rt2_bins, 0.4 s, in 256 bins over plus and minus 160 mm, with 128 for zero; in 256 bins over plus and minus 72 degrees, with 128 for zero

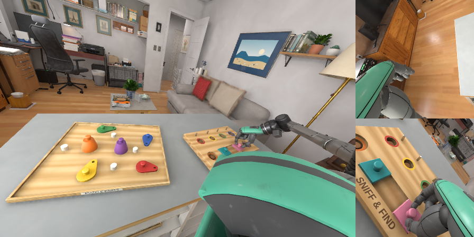R 122 -742 54, 1 0 -100, 100 -3 1, 10, tips 15 29 124, 16 64 125, 6 45 63, -10 43 56, -22 42 51. L 447 220 385, 0 0 -100, -100 0 0, 96, tips 15 12 123, 21 -106 124, 4 -106 125, -13 -107 122, -28 -104 102. Base. Head -55 20. Camera 178 -77 415, 43 -77 -47, -79 -57 21

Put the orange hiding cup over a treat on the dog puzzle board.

0 137 138 150 128 128 132 223 128 127 128 127 129 128 128 128 135 128 127 132 128 127 132 128 128 128 128 128 128 0 128 128 128 128 128 128 128 128 128 128 128 128 128 128 128 128 128 128 128 128
